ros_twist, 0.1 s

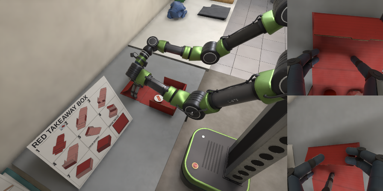R 732 -28 45, 30 33 -90, -7 -93 -36, 46, tips 0 -33 130, 12 32 131, -12 29 129. L 653 60 20, 10 1 -99, -5 -100 -1, 80, tips 0 49 146, 12 -48 147, -12 -48 146. Base. Camera 305 713 847, 28 -58 -76, -90 -43 0

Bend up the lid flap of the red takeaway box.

right_twist: {linear: {x: 0.111, y: -0.006, z: 0.043}, angular: {x: 0.00, y: 0.00, z: -0.35}}
right_gripper: {position: 0.047}
right_thumb: {thumb_x: 0.000, thumb_y: 0.000, thumb_z: 0.000}
right_index: {index_x: 0.000, index_y: 0.000, index_z: 0.000}
right_middle: {middle_x: 0.000, middle_y: 0.000, middle_z: 0.000}
left_twist: {linear: {x: 0.000, y: 0.000, z: 0.000}, angular: {x: 0.00, y: 0.00, z: 0.00}}
left_gripper: {position: 0.080}
left_thumb: {thumb_x: 0.000, thumb_y: 0.000, thumb_z: 0.000}
left_index: {index_x: 0.000, index_y: 0.000, index_z: 0.000}
left_middle: {middle_x: 0.000, middle_y: 0.000, middle_z: 0.000}
cmd_vel: {linear: {x: 0.000, y: 0.000}, angular: {z: 0.00}}
